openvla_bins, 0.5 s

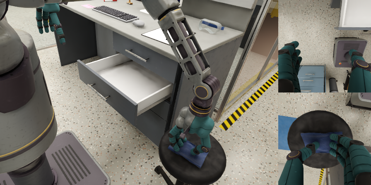R 230 258 905, -5 80 60, -77 -41 48, 40, tips 0 -36 232, 37 33 235, 0 32 235, -37 33 235. L -532 -365 1179, -6 80 60, 67 47 -57, 202, tips 0 120 232, 37 -117 234, 0 -117 234, -37 -117 234. Camera 1324, 6 -80 -60

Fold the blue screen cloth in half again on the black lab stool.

110 128 126 132 79 91 55 128 128 128 128 128 128 128 129 127 128 128 128 128 128 128 128 128 128 255 128 128 128 128 128 128 128 128 128 128 128 128
